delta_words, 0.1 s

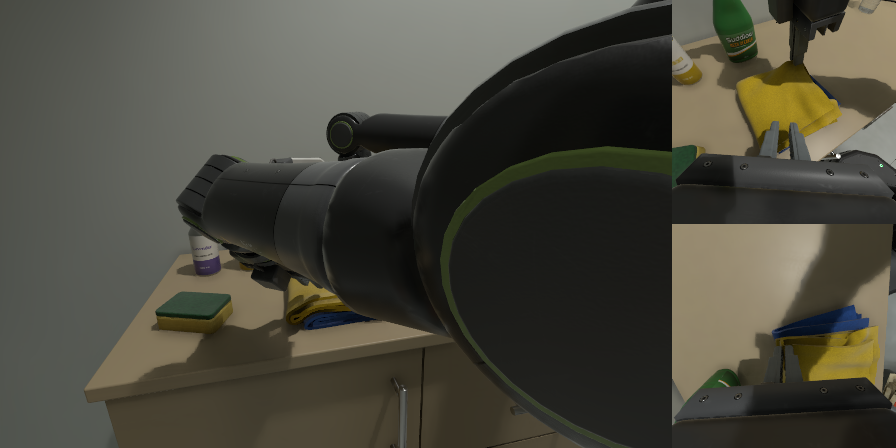R 39 222 576, 7 100 1, 9 0 -100, 4. L -44 211 436, 30 71 64, 91 0 -42, 14. Camera 286, -1 29 96, 100 4 0

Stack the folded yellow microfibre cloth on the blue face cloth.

R left 1 up 1 away 5 ccw 1 open 1 L right 0
